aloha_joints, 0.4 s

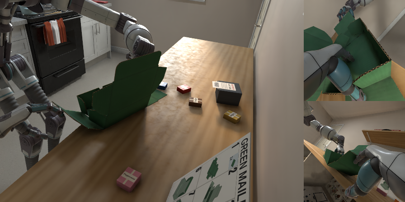R joints 6 22 25 114 110 -61 -74, 529 -319 896, 54 60 -59, 39 44 80, 92, tips 21 3 153, 30 114 155, 6 117 154. L joints 85 38 -75 96 91 -56 -57, 697 9 872, 20 -7 -98, 19 98 -3, 115, tips 23 11 151, 29 -121 156, 6 -130 154. Torso joints 477. Base. Camera 1086 -780 1416, -29 80 -52, 92 38 7
[1.490, 0.660, -1.300, 1.678, 1.597, -0.984, -0.992, 0.97, 0.023, 0.011, 0.151, 0.029, -0.121, 0.156, 0.006, -0.130, 0.154, 0.101, 0.386, 0.442, 1.990, 1.926, -1.073, -1.289, 0.77, 0.021, 0.003, 0.153, 0.030, 0.114, 0.155, 0.006, 0.117, 0.154, 0.477, 0.000, 0.000, 0.000]

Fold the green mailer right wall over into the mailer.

[1.484, 0.658, -1.304, 1.671, 1.591, -0.978, -0.996, 0.94, 0.026, 0.009, 0.151, 0.030, -0.118, 0.157, 0.006, -0.130, 0.155, 0.224, 0.516, 0.312, 2.048, 1.848, -1.059, -1.091, 0.60, 0.021, 0.013, 0.153, 0.030, 0.103, 0.155, 0.006, 0.105, 0.154, 0.477, 0.000, 0.000, 0.000]
